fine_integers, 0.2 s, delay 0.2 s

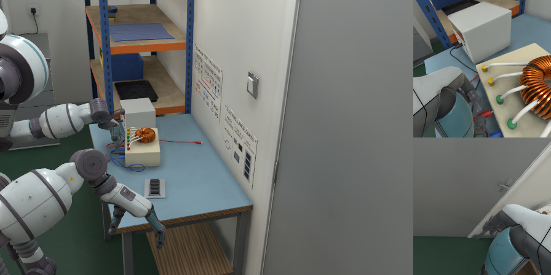R 630 -222 1104, 0 0 -100, 100 0 0, 119, tips 21 -14 152, 30 130 154, 6 130 154. L 197 641 839, 33 -10 -94, 37 -90 22, 0, tips 23 -42 134, 27 -67 136, 8 -56 79. Base. Camera 1031 -1163 1974, -19 86 -48, 97 24 4
63023,-22223,110407,-22212,-22203,-46,11900,2132,-1353,15193,2994,12961,15359,575,13025,15449,19664,64059,83852,28754,6088,4595,0,2311,-4171,13374,2743,-6689,13611,850,-5587,7854,0,0,0

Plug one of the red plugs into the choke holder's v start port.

63150,-22152,110368,-22209,-22200,-25,11900,2125,-1344,15195,2996,12954,15362,572,13016,15452,20169,64258,83865,28559,7176,4938,0,2807,-6410,12188,3245,-4579,12088,851,-5585,7865,0,0,0
